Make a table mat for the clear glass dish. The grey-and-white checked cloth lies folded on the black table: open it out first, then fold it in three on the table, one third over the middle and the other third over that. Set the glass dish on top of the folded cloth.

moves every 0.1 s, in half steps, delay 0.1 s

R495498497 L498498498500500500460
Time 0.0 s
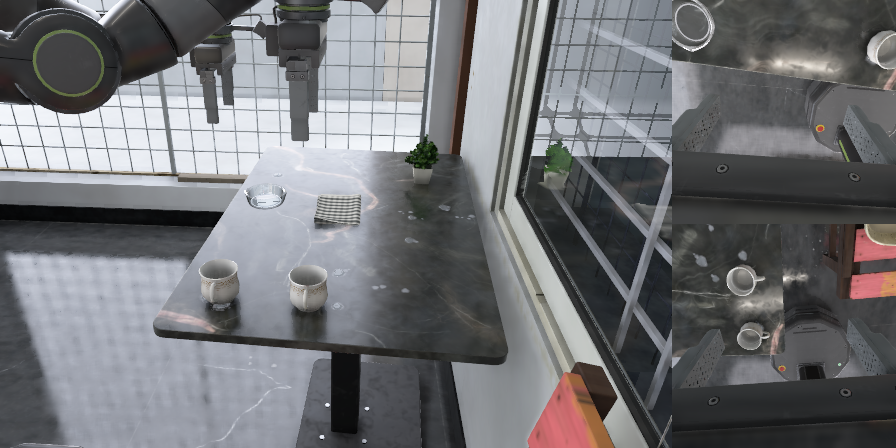C528 R491556425500600500493500400110e433528388 L447577508500600500493500400110e387549540

R512496477505504495500 L507498503500500498460
R537492448513508485500 L522498510499498496460
R549490428517510481500 L533498512499496496500
R548488420516510479500 L537498513501498496460
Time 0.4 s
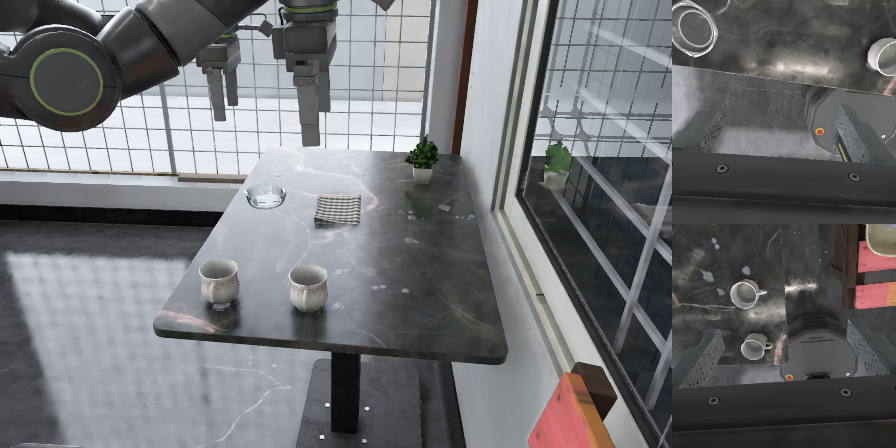C528 R497554418507600506489507401110e435531384 L450577510501600499494499400087e388549539

R541488417514510477500 L536498516501498494460
R535488416512512477500 L532498516499498494464
R529488415510512476500 L532500518499498496500
R524488410508510476500 L532500518501496496500
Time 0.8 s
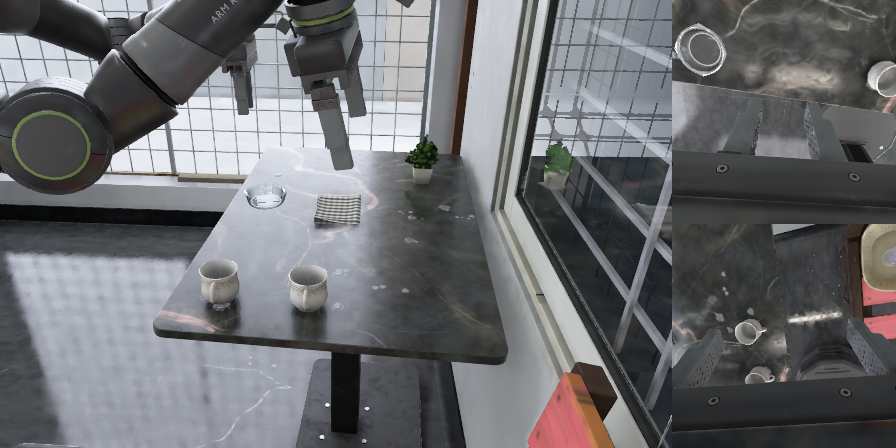C528 R506552402523596514484518403110e436540371 L458577513504600499496499400037e392551537

R517490407506510477500 L534500516
R511488406503510475500 L534500516499498496500
R503486406501510473500 L532500516499498496500
R497484407499510474500 L530502519
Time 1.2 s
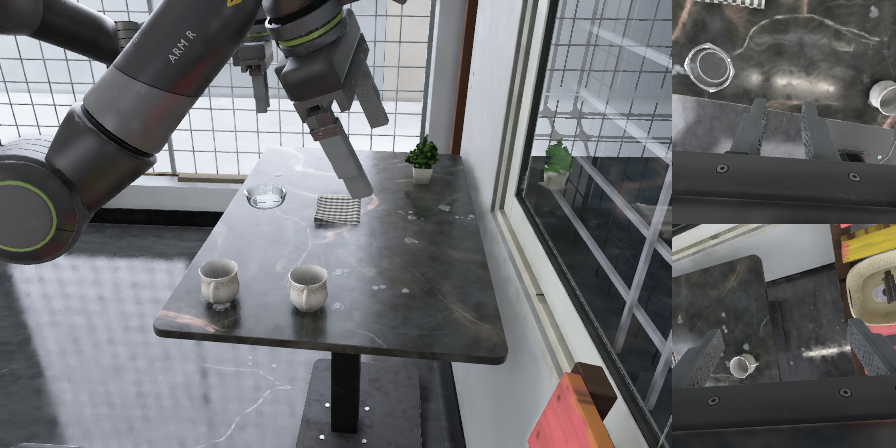C528 R510550379544588516481527406110e435550357 L467578518507600498498498400030e397552534

R488484407497508474500 L532504516502498498500
R483484408495508474500 L532504516
R475482411493506473500 L532504516
R468480415491506473500 L532506516
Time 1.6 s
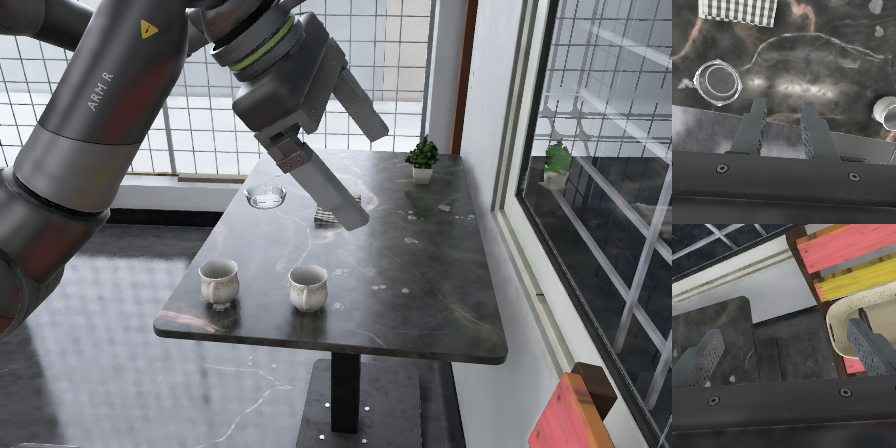C528 R508546359562578511481528406110e430559343 L474579522508600499499499400030e402553531

R458478418489504474500 L530508517
R449476422485502472500 L530508517
R442476430483502473500 L531508514502502502500
R436476439483500473500 L531510512503502504500
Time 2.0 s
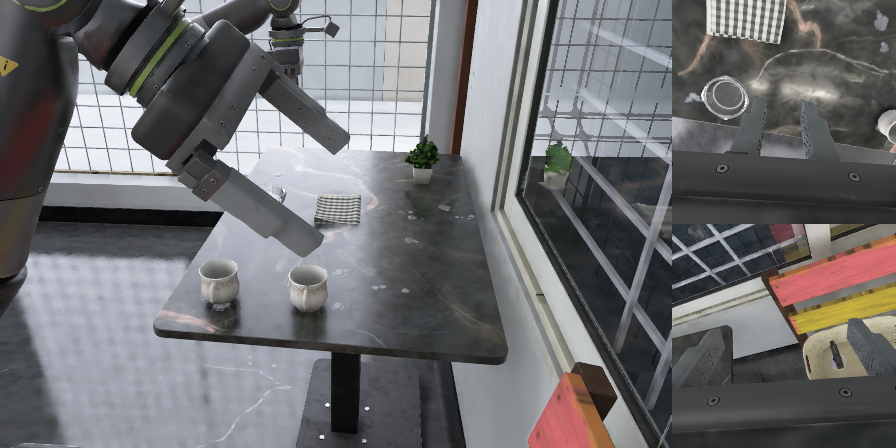C528 R498541342577564502484522404110e421568328 L482581526507600499499499400030e408553527

R429476448481498473500 L530514511501502504500
R425474457477496476500 L528516509501504506500
R421474470477494478500 L528518507503506506500
R419476481477492478500 L527518505503506506500
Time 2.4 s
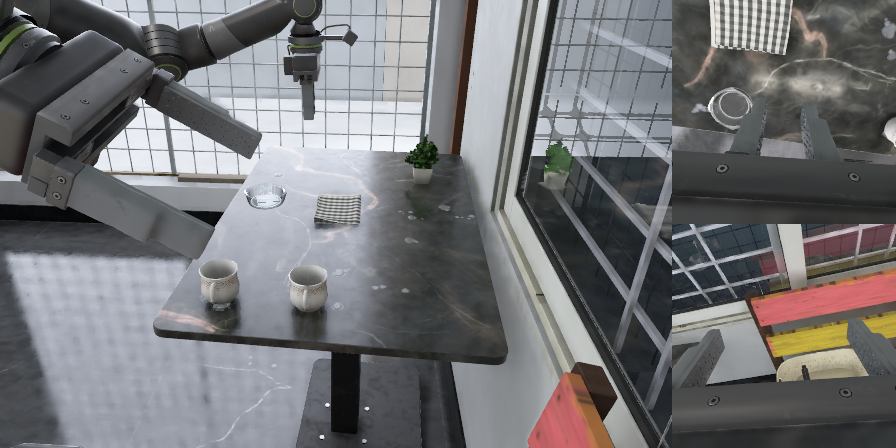C528 R482536332588547495489509401110e409574313 L489585529503600499496499400030e417552521

R439484489483494485500 L519512505501504506500
R473494495493498493500
hold
hold
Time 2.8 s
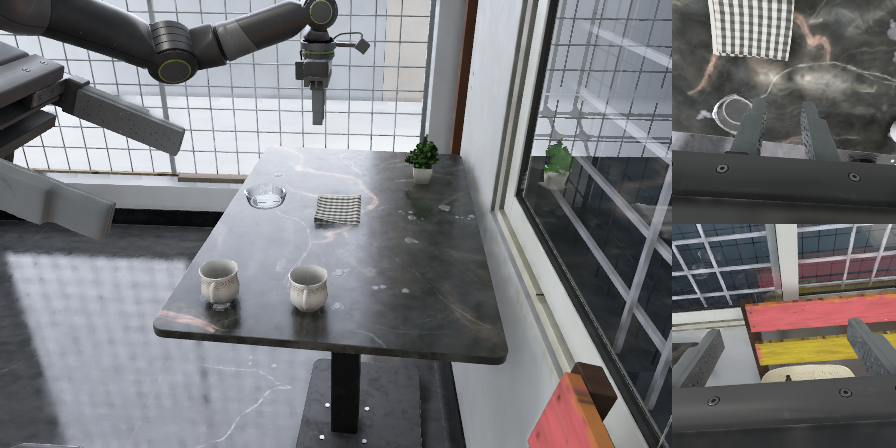C528 R472533330592538494493500400110e399576305 L493588530499600500493500400030e423550516

L498498498
R497498496
hold
L495494495
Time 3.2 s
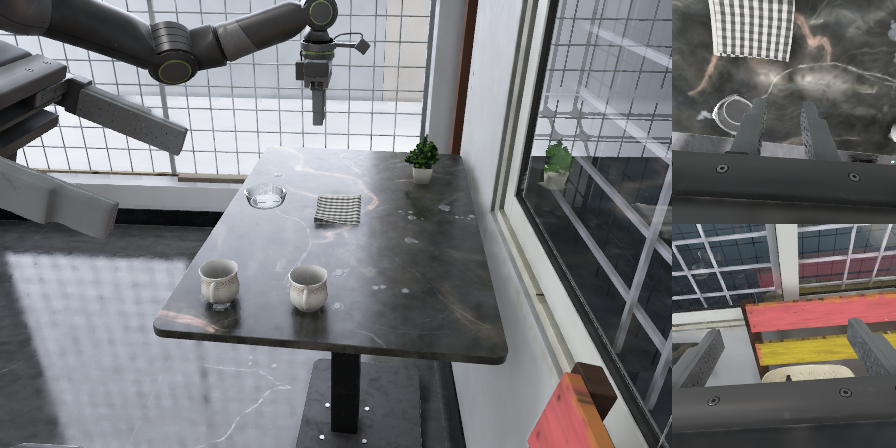C528 R472533330592538494493500400110e399576305 L493588530499600500493500400030e423550516

hold
hold
hold
R498502498 L496500499
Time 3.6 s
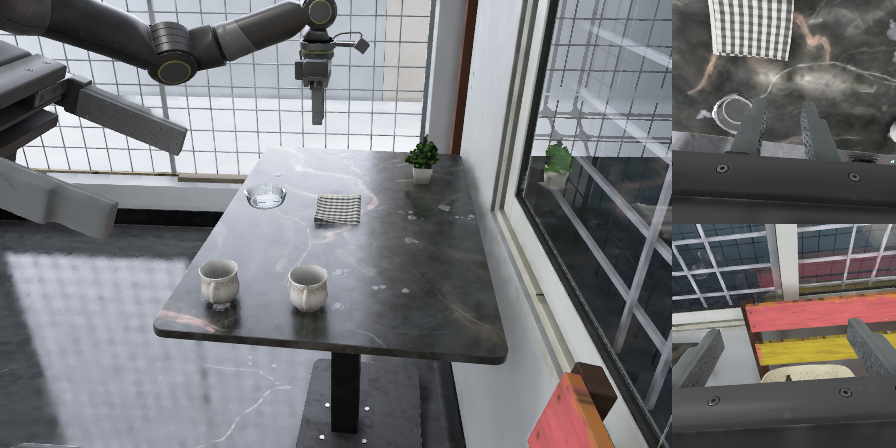C528 R472533330592538494493500400110e399576305 L493587529499600500493500400030e423551516

R498512498e501516506 L496510499e503512495
R498526498e503528504 L498524498e505526495
R498536498e503540504 L497534496e505538495
R498544498e497546507 L499542496e505542495
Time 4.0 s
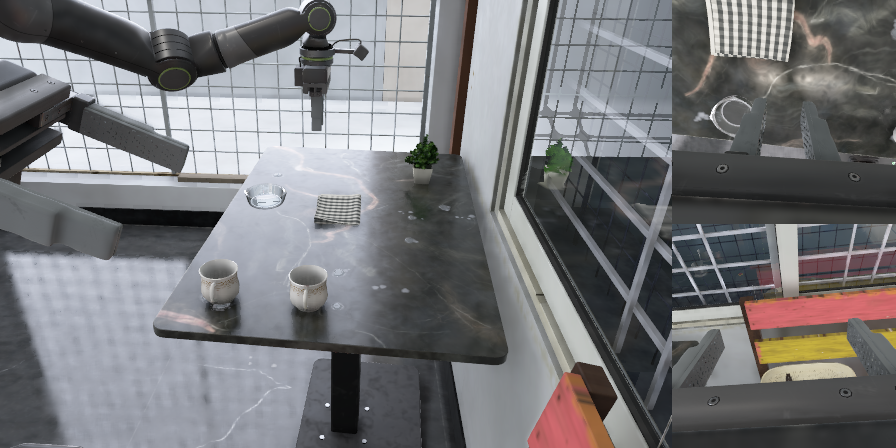C528 R472538330592538494493500400110e399579305 L492592529500600500493500400030e422554516

R498550498e491552508 L498548498e505544493
R495548497e493550507 L496548499e503544495
R495542497e499544504 L498540498e505542495
R498538498e503542504 L498536498e505540495
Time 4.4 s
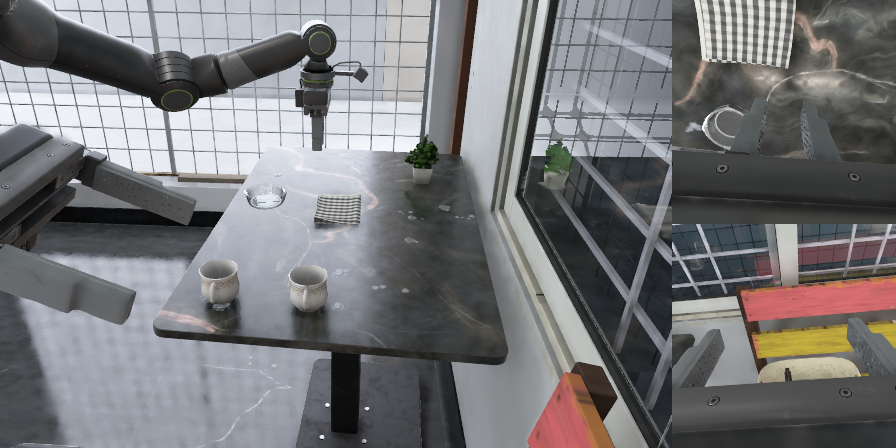C528 R472548330592538494493500400110e398590306 L492603529500600500493500400030e422563516

R500538498e503542504 L498538498e505540495
R498540498e501542504 L498540498e505540495
R498540498e501542504 L498538498e505540495
R498538498e503542504 L498536498e505540495
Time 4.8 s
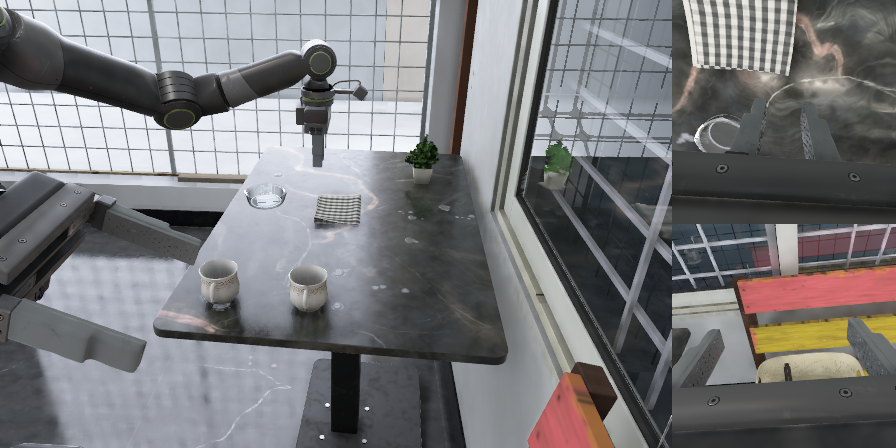C528 R472556330592538494493500400110e398599306 L492611529500600500493500400030e422573516

R498538498e504540501 L498536498e506540497
R497542496e500544502 L498540498e503542495
R497540496e500542502 L498538498e503542495
R498540498e501542504 L498538498e503540495
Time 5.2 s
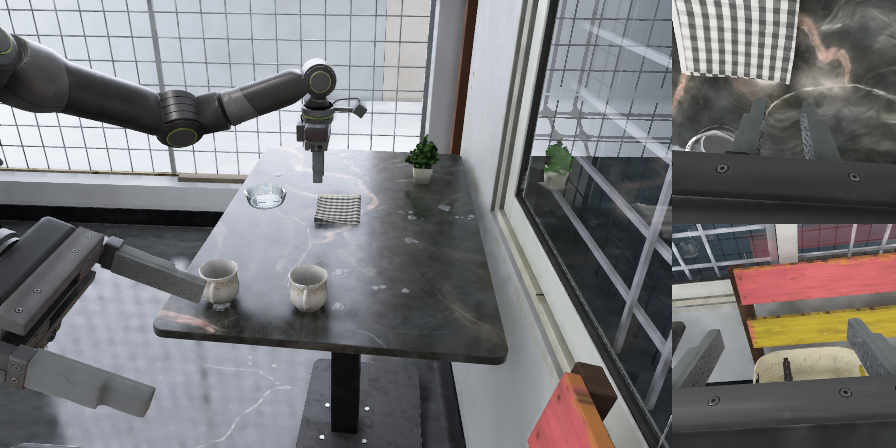C528 R472566330592538494493500400110e398608306 L492620529500600500493500400030e422582516

R498538498e503542504 L498538498e503540495
R498534498e508536500 L498532498e506538497
R498522498e512526498 L498520498e506530499
L498506498
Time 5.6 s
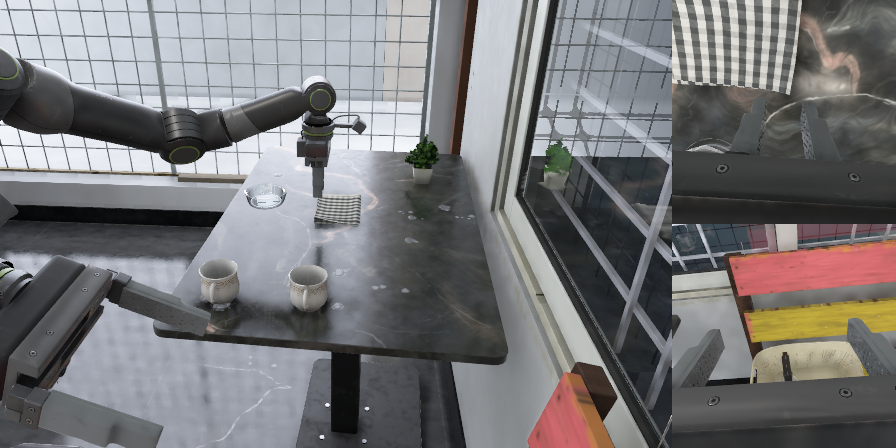C528 R472574330592538494493500400110e399617305 L492628529499600500493500400030e422591516

hold
hold
hold
hold
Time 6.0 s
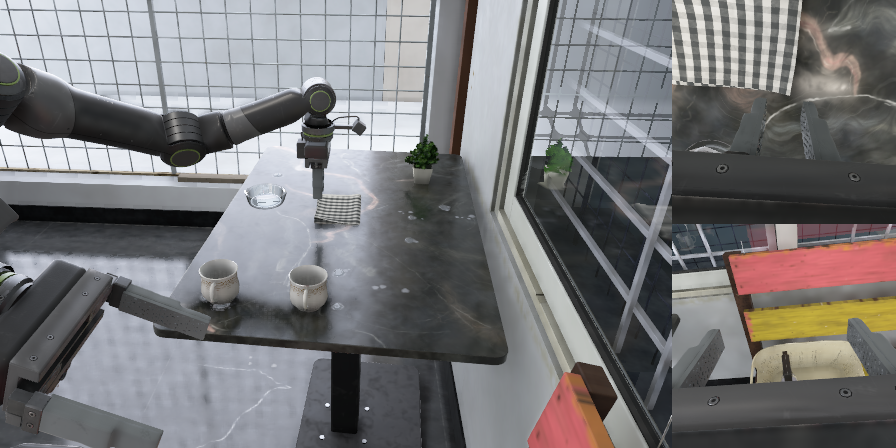C528 R472575330592538494493500400110e400618305 L492629529500600500493500400030e423593516

L498526498498500498500
L498552498496500499500
L497556496
R498500498 L497548496498500500500
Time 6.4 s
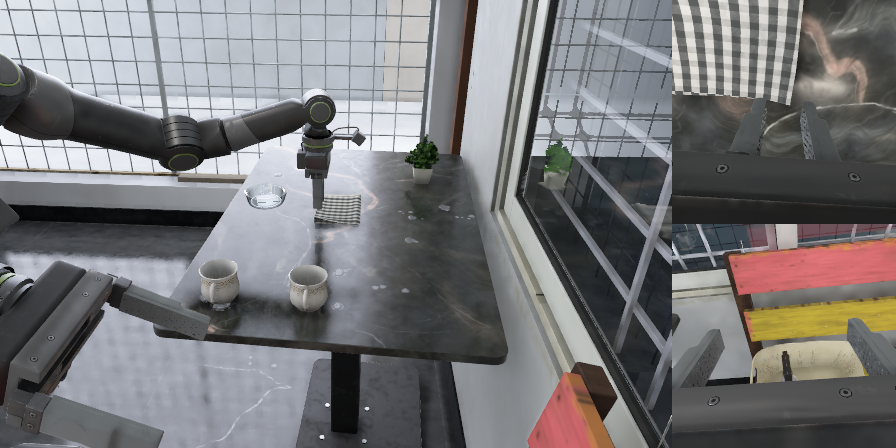C528 R472575330592538494493500400110e400618305 L492637529500600498493498400030e422595516

L498536498
L498526498
L498514498
hold
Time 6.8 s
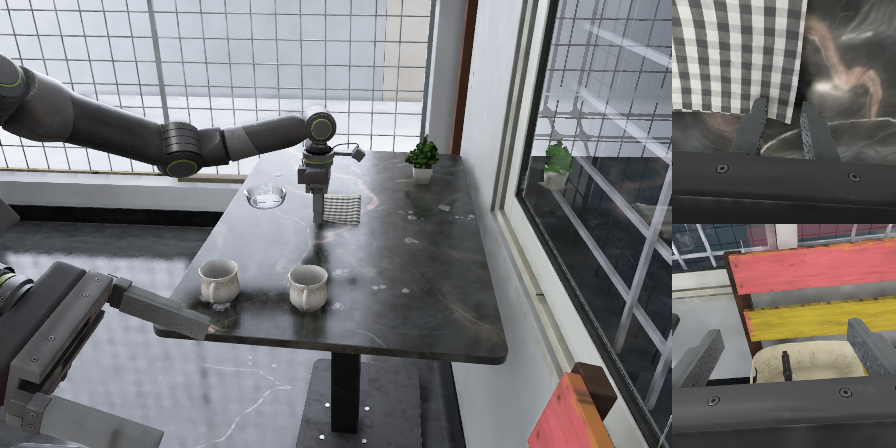C528 R472575330592538494493500400110e400618305 L492644529499600497493497400030e421597514

hold
hold
hold
hold
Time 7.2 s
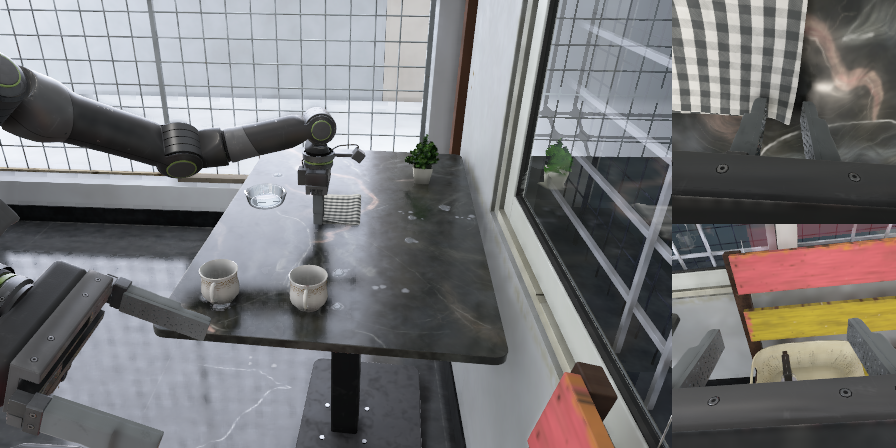C528 R472575330592538494493500400110e399618305 L492645529500600497493497400030e421598514

L498498500
hold
hold
hold
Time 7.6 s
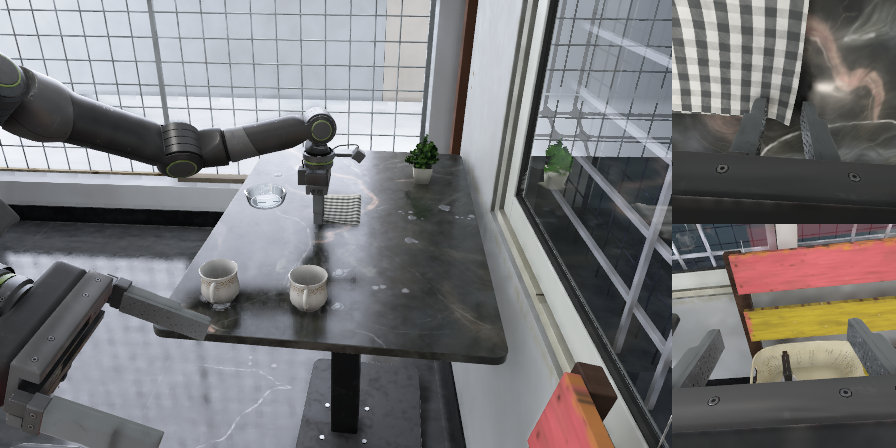C528 R472575330592538494493500400110e399618305 L493645529500600497493497400030e422597514

L498498500500500498497
hold
L498498498500500500500
L498498498500500500497
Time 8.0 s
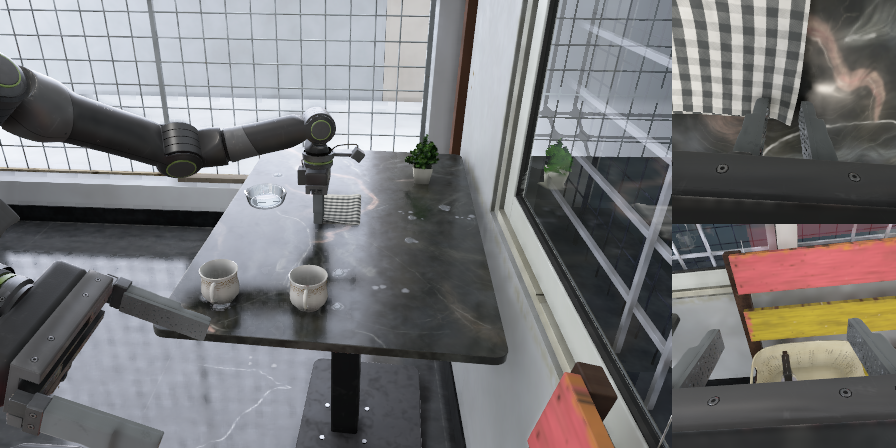C528 R472575330592538494493500400110e399618305 L493645529500600497493497400027e421598514

hold
L498496498500500500497
hold
L498498498500500500497
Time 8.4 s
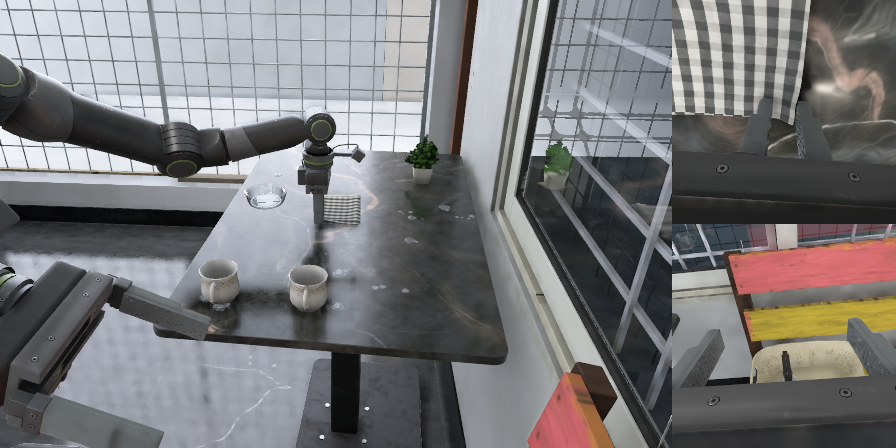C528 R472575330592538494493500400110e399618305 L493645529500600497493497400021e421597514

hold
L498498498500500500497
hold
L498498498500500500497
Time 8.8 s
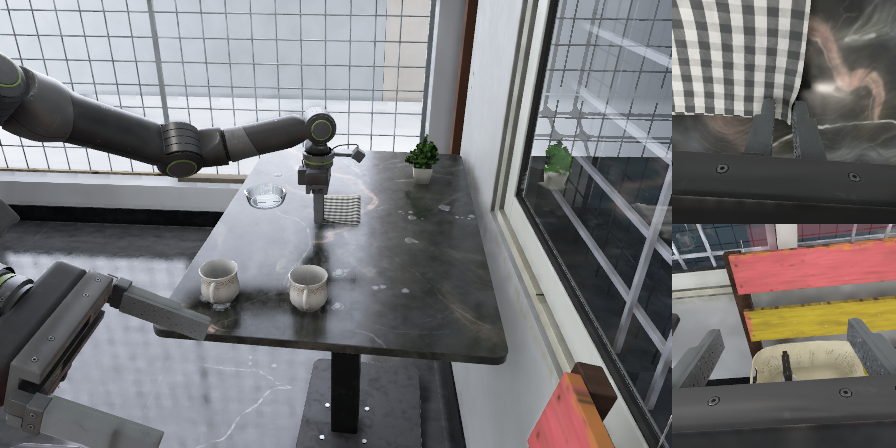C528 R472575330592538494493500400110e399618305 L493645529500600497493497400015e421597514

hold
L498496498500500500497
hold
L498498498500500500497
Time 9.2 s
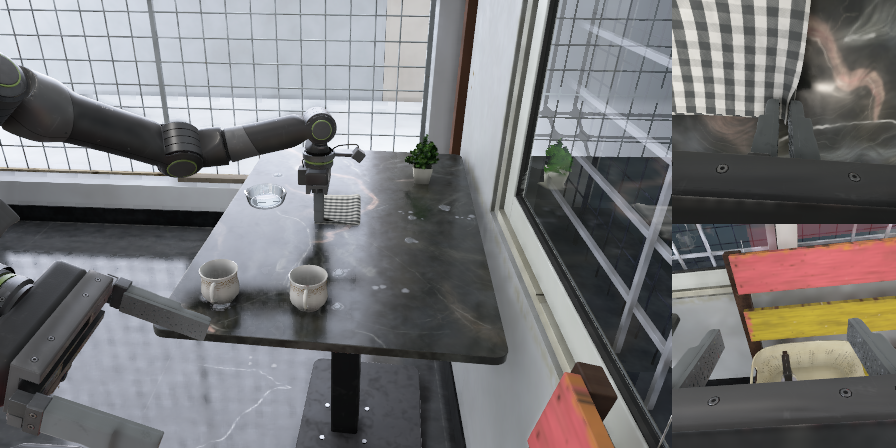C528 R472575330592538494493500400110e399618305 L493645529500600496493496400008e422597514

L498498498
hold
hold
hold
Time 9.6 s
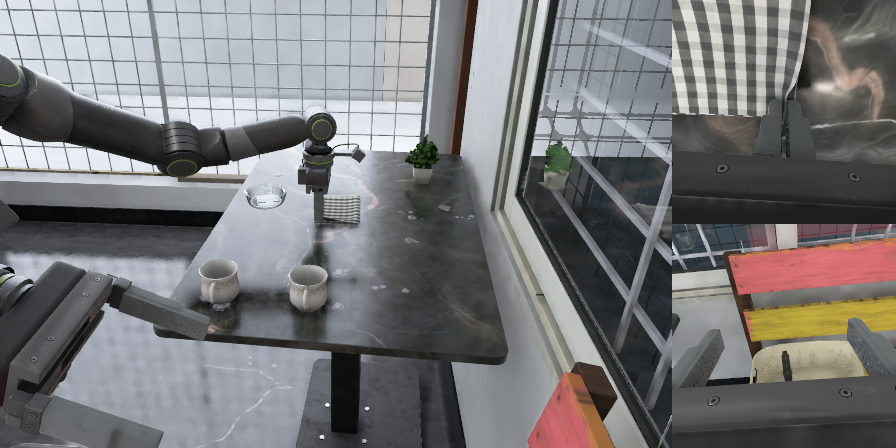C528 R472575330592538494493500400110e399618305 L493645529500600496493496400003e422597514

L504482499502510500500
L510466498504518499500
L512458498506522499500
L510460498506520499500
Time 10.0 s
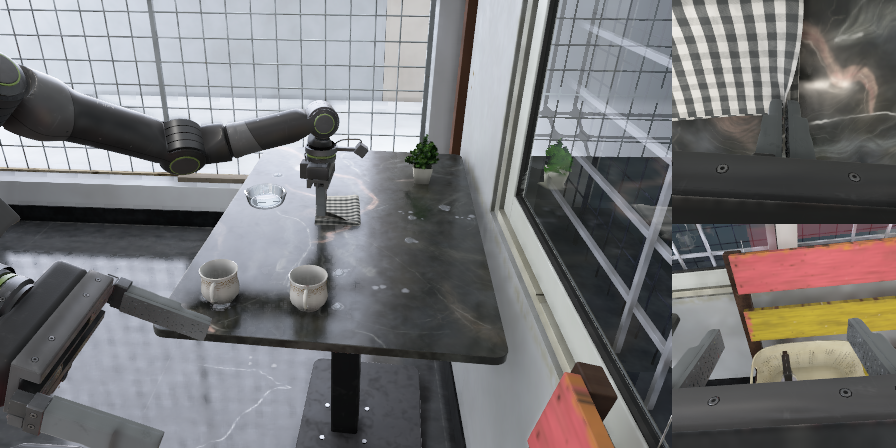C528 R472576330592538494493500400110e399618305 L494640529500600498484498401003e423596513

L506474499504512499500
hold
L498498498
hold
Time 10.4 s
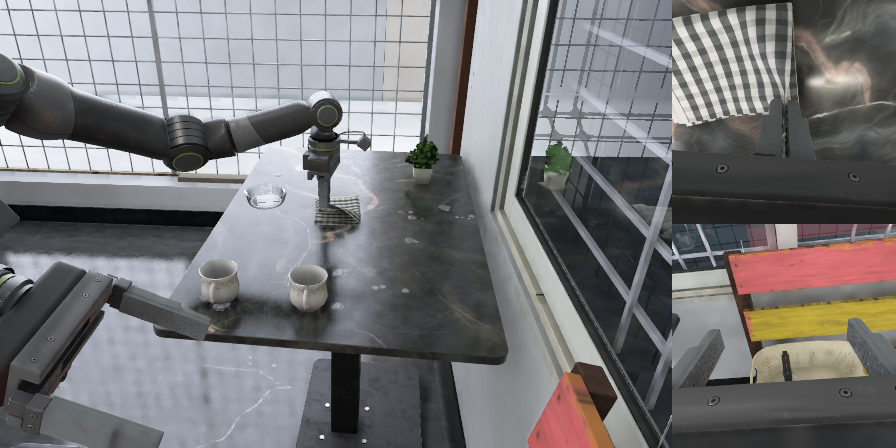C528 R472576330592538494493500400110e399618305 L496636529500600501477501403003e425594513

L500494500500502498500
L511480504500516498500
L524466510500530500500
L531466514502534498500
